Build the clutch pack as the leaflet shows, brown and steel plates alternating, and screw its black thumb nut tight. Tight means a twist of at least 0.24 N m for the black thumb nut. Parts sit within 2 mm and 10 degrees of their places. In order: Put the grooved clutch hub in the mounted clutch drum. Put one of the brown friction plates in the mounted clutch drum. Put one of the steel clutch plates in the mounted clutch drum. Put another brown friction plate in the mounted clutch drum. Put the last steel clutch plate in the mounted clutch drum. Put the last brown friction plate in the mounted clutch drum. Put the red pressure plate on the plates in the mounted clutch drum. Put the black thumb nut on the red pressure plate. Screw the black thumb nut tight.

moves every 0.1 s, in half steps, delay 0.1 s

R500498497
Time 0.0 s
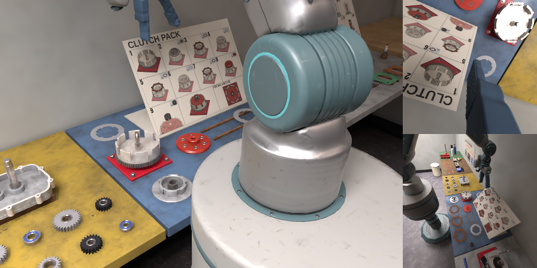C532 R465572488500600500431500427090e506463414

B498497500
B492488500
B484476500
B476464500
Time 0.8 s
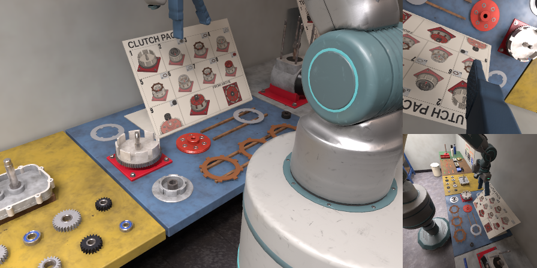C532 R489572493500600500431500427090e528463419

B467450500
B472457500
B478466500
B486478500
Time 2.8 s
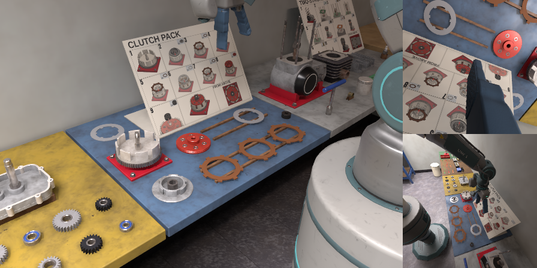C532 R516583500500600499431500427090e557472426

R500538497e497546503
R501540496e497546503
R501542496e497546503
R500540497e497546503
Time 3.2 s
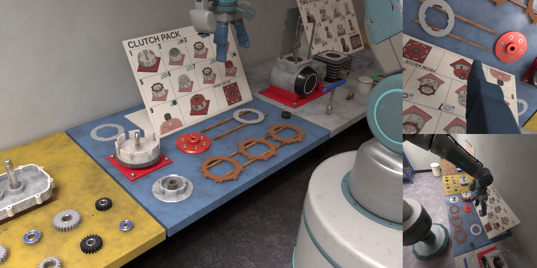C532 R516592500500600500431500427090e557480427

R501538498e497546503
R501540498e497546503
R500540497e497546503
R500538497e497546503
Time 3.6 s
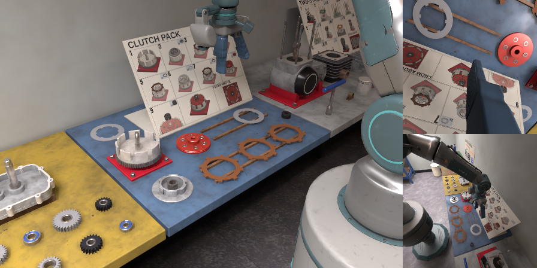C532 R516600500500600500431500427090e557489427

R500538497e497546503
R501540498e497546503
R500542497e497546503
R500540497e497546503
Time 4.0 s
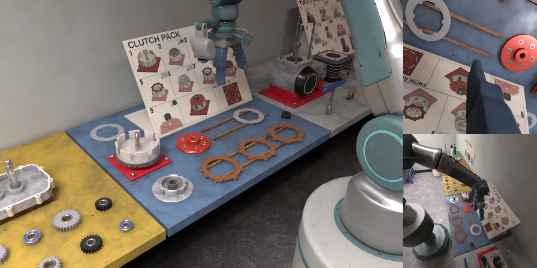C532 R516609500500600500431500427090e557498427

R501540496e497546503
R501538498e499546502
R501540498e497548503
R500540497e499548502
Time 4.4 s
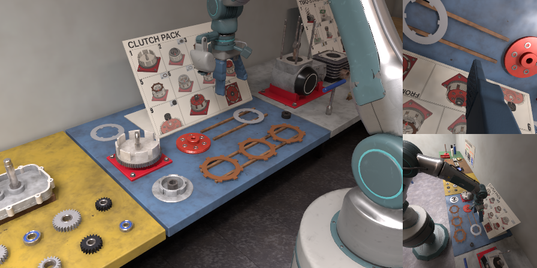C532 R516617500500600500431500427090e557506427

R500534497e500546500
R500524497e500538500
R500512497e499524502
hold
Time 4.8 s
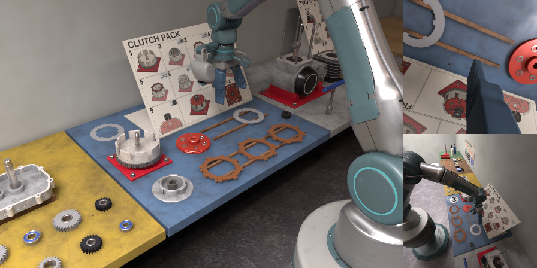C532 R516624500500600500431500427090e557515426

R500498497
hold
hold
R499500473500500500489
R498500443499498502500
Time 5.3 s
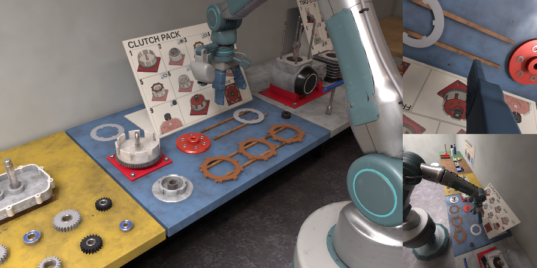C532 R516624500500600500431500427090e557516426

R493502408499496502500
R491506386497494503500
R489508369496492505500
R490506365495490503500
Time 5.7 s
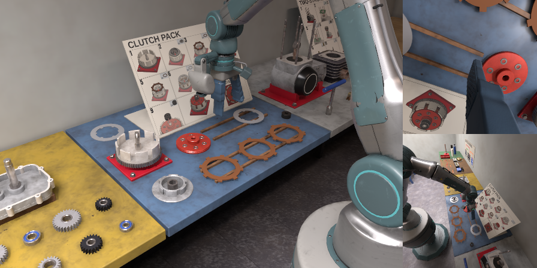C532 R514626481499600498434498425079e559510417

R486506366493490505500
R478508367493490505500
R461508371492490506500
R443506377491488505500
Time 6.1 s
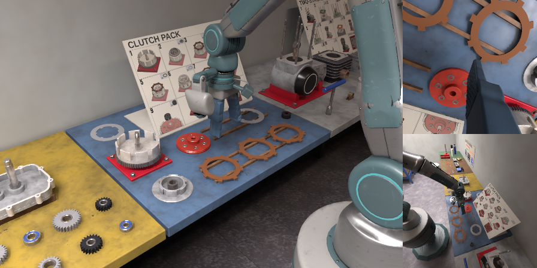C532 R510628451495600495440493420079e562502400

R426508386491488505500
R414510394492488504500
R408510398493490505500
R409510403493492505500
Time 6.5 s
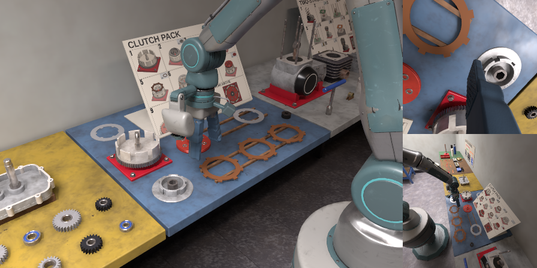C532 R496630432494599490446489417079e558502396

R421514414493494505500
R437522429495494503500
R457528454
R476530475497498503500
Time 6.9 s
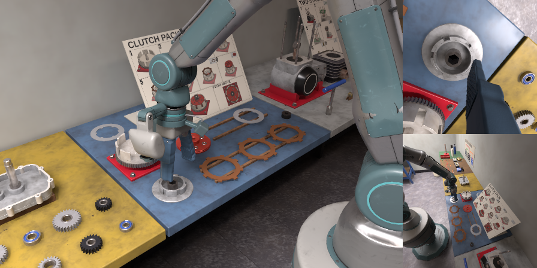C532 R481634416493599487450486415079e549505392

R491520492
hold
R500498500
hold
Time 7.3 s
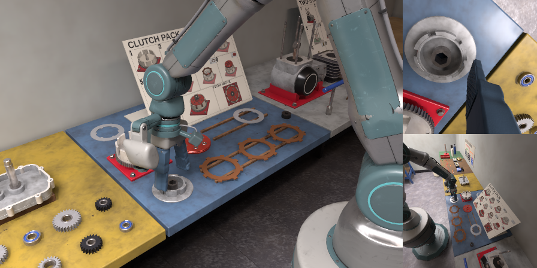C532 R479637414492599487450485415079e545507393

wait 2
R503496500
R504496501
hold
R503496500
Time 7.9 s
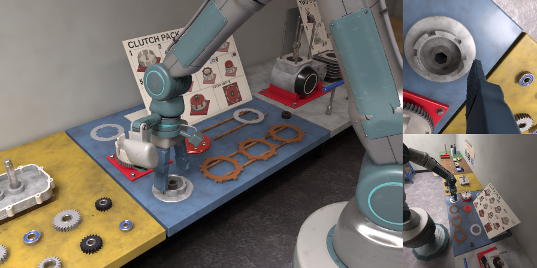C532 R479637414492599486450484415079e545506393

hold
hold
hold
R503506500
R504514498
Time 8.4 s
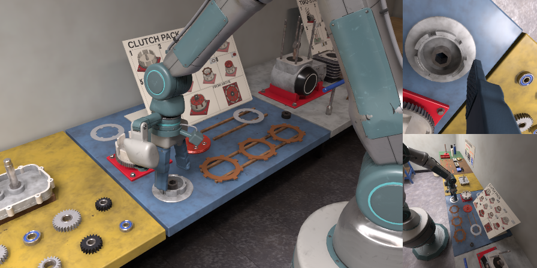C532 R479637414492599486450484415079e545506393

R504518498
R504516498
R504512501
R505510504
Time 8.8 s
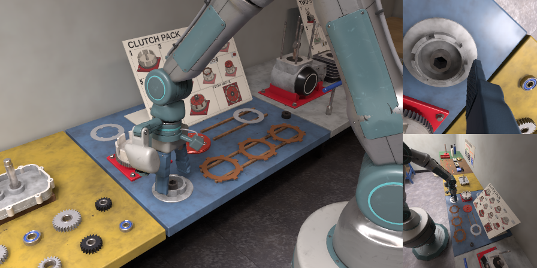C532 R480640414492599486450484415079e544507394

hold
hold
hold
R503498500500500500460
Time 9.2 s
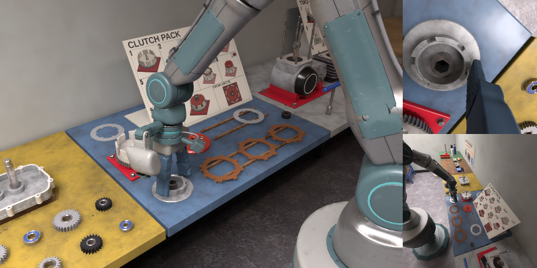C532 R480642415492599486450484415079e543508394

R502498501500500500460
R502498501500500500460
R503498500500500500460
R503496500500500500490
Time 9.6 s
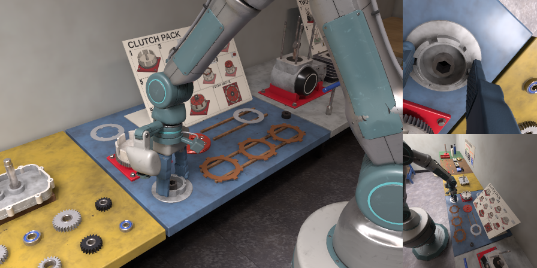C532 R480642415492599486450484415067e543508395

R503496500500500500490
R501496498500500500490
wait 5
R502470501500502500500
R500440503500504500500
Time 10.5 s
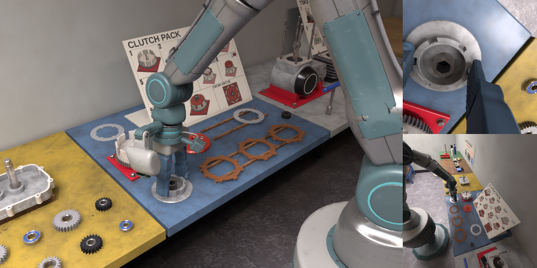C532 R480642415493599486450484415067e543508395

R495404512500510500500
R486392523500518500500
R459406552500526500500
R433434577500530500500
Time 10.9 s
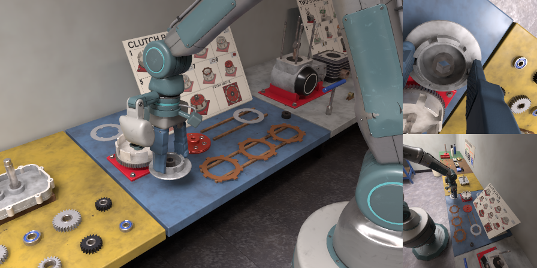C532 R478624418491599487442484420067e551504391

R417462597500530500500
R414474600500528500500
R425480591502520501500
R437484575502512501500
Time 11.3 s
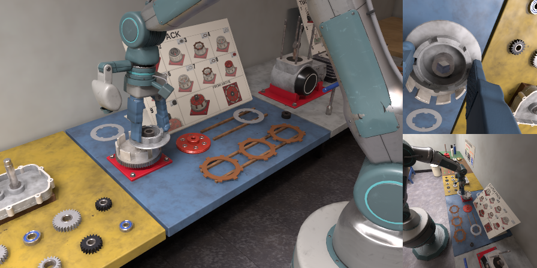C532 R461616437490599488427484433067e543509399

R458500548
R477516525
R492516509
hold
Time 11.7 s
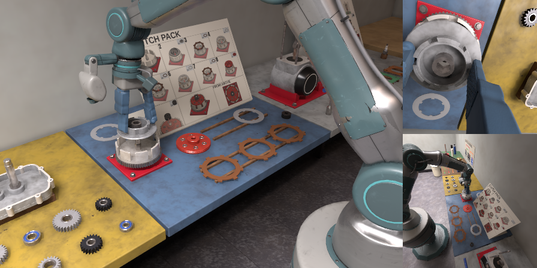C532 R453618446489599489425484436067e535516405

hold
hold
R501498498
hold
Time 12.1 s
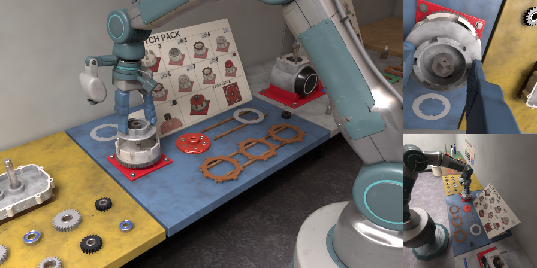C532 R453618446489599489425484436067e535516406

hold
R503496497
hold
hold
hold
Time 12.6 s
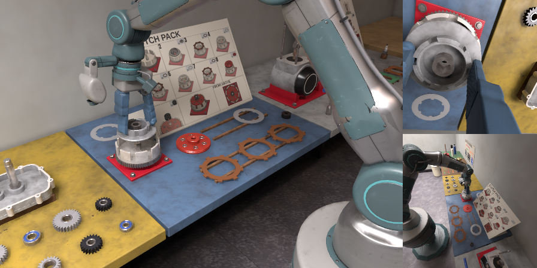C532 R453618445489599489425484435067e535516406

R502498501501500498500
R500500500
R498504499503500500500
R501508498
R504514498
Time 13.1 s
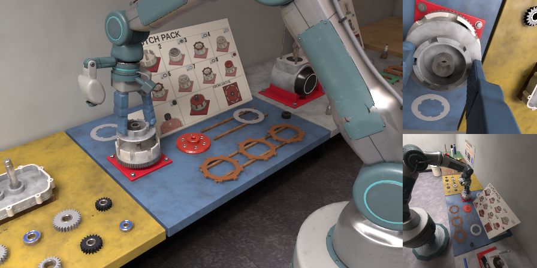C532 R453619446489599490425485435067e534517406

R503518500
R502520501
R502518501
R503516500
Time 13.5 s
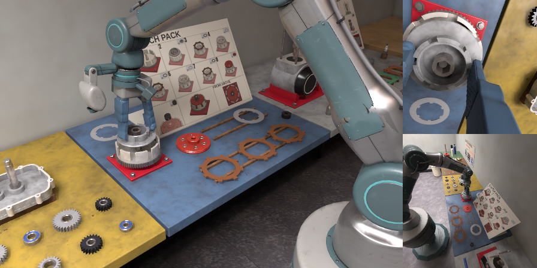C532 R453623445489599490425485435067e533518406

R503512500
R503508500
R501504498
R501500498
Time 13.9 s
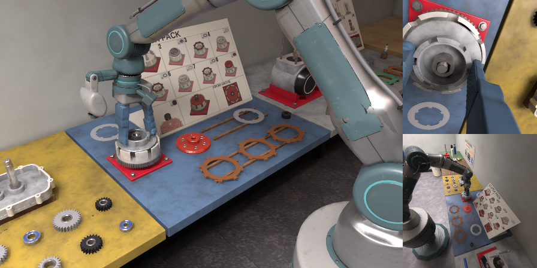C532 R453626446489599490425485435067e532519407

hold
R502496501
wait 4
R503494500
hold
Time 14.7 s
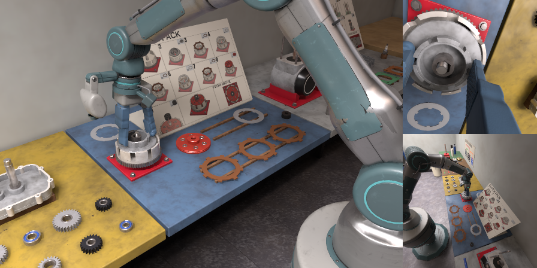C532 R453627446489599490425485435067e532519407

hold
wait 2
R504498498
R506500499497498500500
R506502499
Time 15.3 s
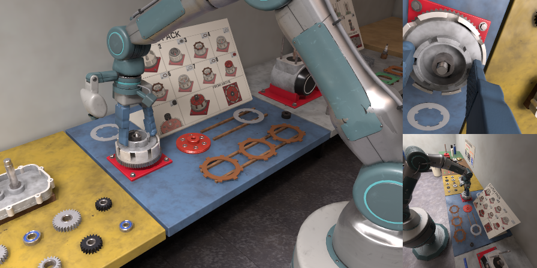C532 R453627445489599490425485435067e532519407

R504502501
R501502498
R501500498
R501502498
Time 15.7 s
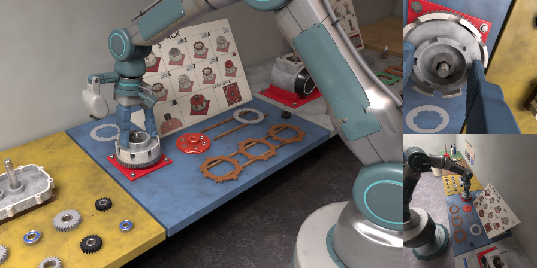C532 R453628446489599489426484435067e532519408

R503502500
hold
hold
hold
R501498498500500500514
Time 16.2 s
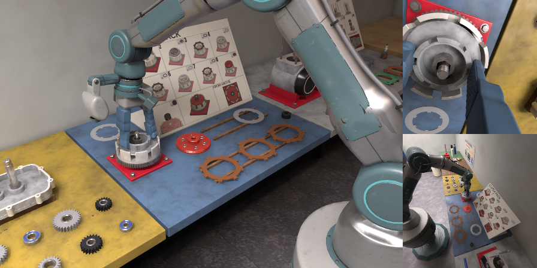C532 R453629446489599489426484435067e531519408

R500498497500500500504
hold
R503496500
R503490500
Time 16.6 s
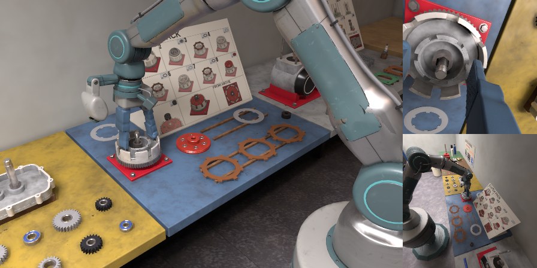C532 R453629445489599488426484435071e531520408

R501480498
R501468498
R503462500
R504462501
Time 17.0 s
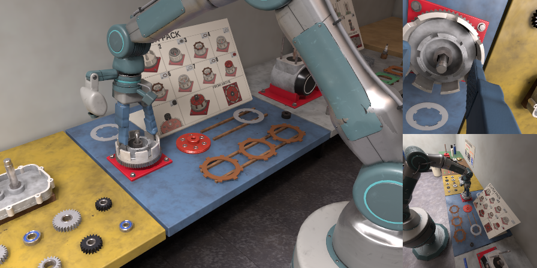C532 R453625445489599489426484435071e532519407

R504468501
R503480500
hold
R500496500
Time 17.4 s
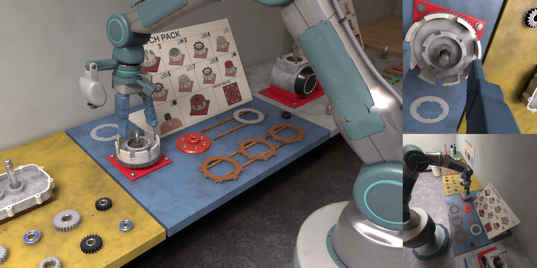C532 R453620445489599489426484435071e534517406

hold
hold
R517484504500500500460
R537472512500500500460
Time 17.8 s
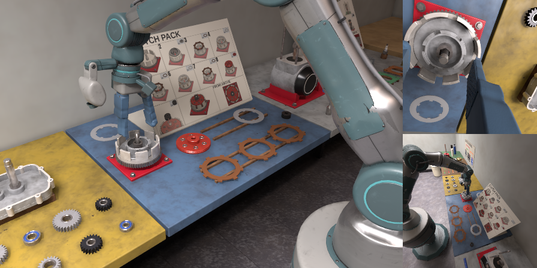C532 R453620445489599489426484435071e534517406

R569474526500500500460
R596488538501500498464
R615496546
R621496549
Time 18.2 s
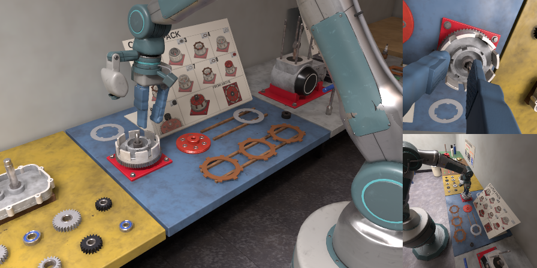C532 R468616451489599489426485435027e542512406

R624502548
R625508550501500498500
R625514547
R625516544503500497500
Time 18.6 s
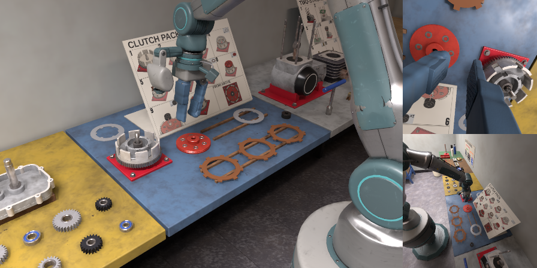C532 R492617461489599489426485435027e554507407

R620520543
R619524544503502497500
R619524544503502497500
R619524544
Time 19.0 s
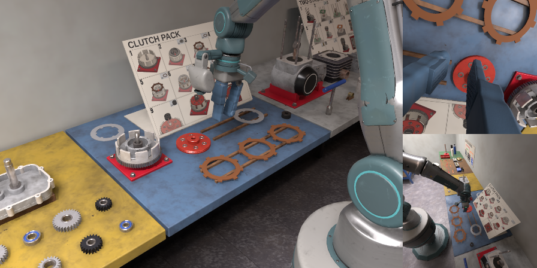C532 R516622470489599490425485435027e564505409

R621522546503500497500
R624522548
R624520548503500497500
R622520547
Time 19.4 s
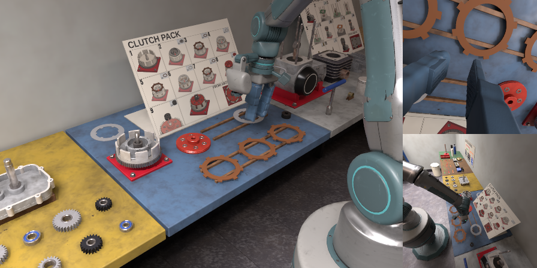C532 R540627480490599491425486435027e571505413

R619522547
R615526546501500496500
R599530541
R578534531503500497500
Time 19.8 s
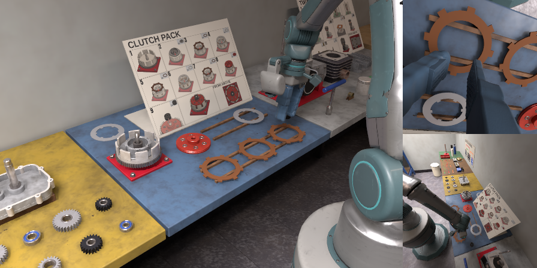C532 R564632489490599491425487435027e579507420

R549536520
R522534508
R504520501
R501506498
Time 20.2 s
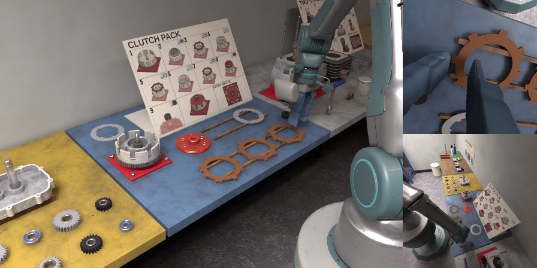C532 R572639493491599492425488435027e583511427

R501496498501500498500
hold
hold
R498504496
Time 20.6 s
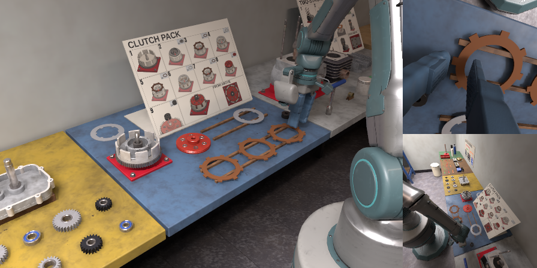C532 R572639493492599492425489435027e583511427

R497512495
R497518495
R498520499
R503516500
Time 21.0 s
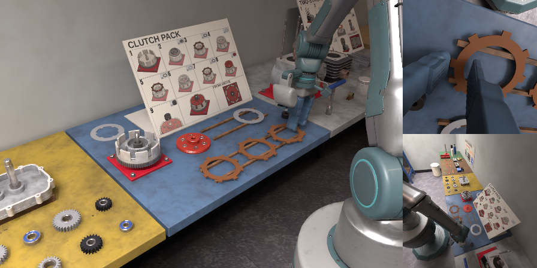C532 R572643492492599492425489435027e583512429

R506508502
R506502502
hold
hold
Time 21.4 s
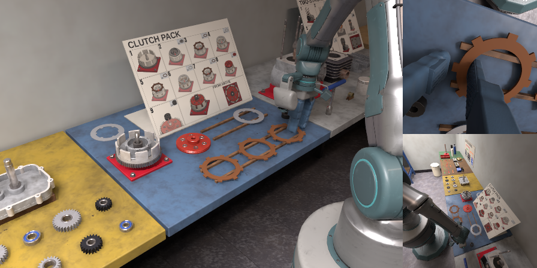C532 R573644493492599492425489435027e583513430

hold
R500498497500500500485
hold
hold
hold
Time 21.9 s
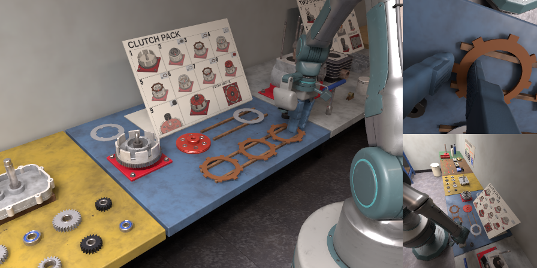C532 R573645493492599492425488435021e583513430

hold
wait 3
R498498496
hold
hold
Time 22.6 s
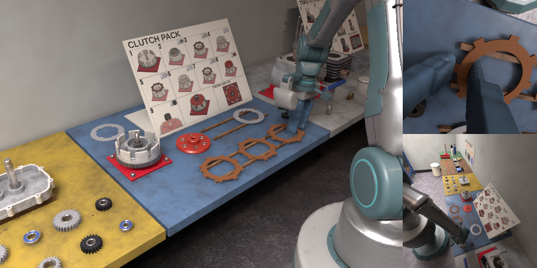C532 R573645493491599492425488435021e583513430

hold
R497474495
R486450491501500498500
R451434480
R415440468501500498500
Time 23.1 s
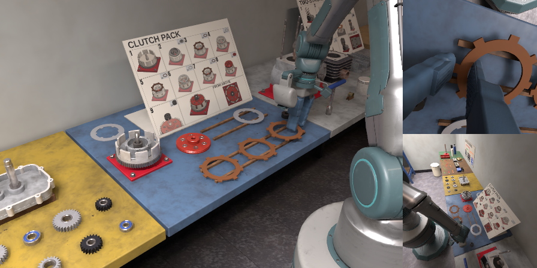C532 R572640492492599493425489435021e583511427

R388452459503498497500
R380466457503498497500
R377474457
R376476459503500500500
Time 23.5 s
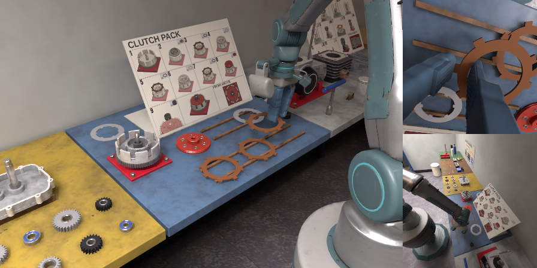C532 R552631485495600494425492434021e575507417

R376474459504498498500
R376474459504498498500
R374474458503498497500
R374472458503498497500
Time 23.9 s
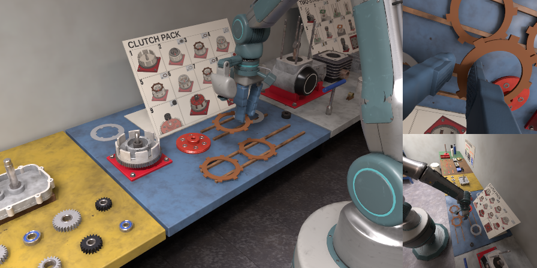C532 R527626478497600497425496434021e566506412

R371474455503498497500
R371476452
R371478452503500500500
R374478455503498500500
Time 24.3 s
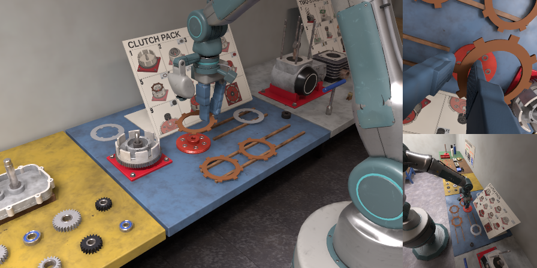C532 R501621469501600499426500433021e555507408

R375480456501498498500
R378486459501498498500
R400506467
R428526474502500501500
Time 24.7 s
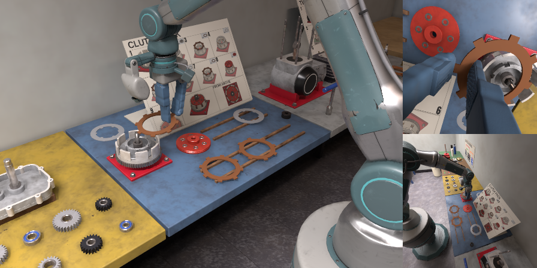C532 R476618460503600501427503432021e542512407

R463540488
R487538497
R502524501
R502508501
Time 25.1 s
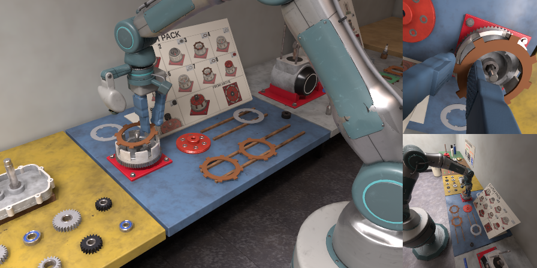C532 R466625457503600502427503432021e535517408

hold
hold
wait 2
R504496501
hold
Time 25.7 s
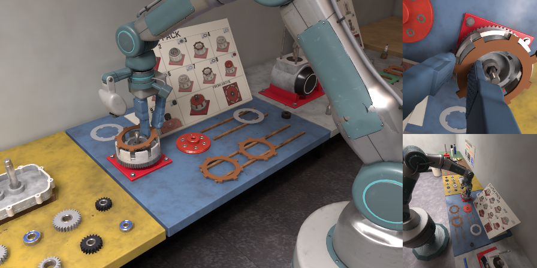C532 R466626457502600502427503432021e534518408

hold
R503498500
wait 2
R501502498
R501506498497500500500
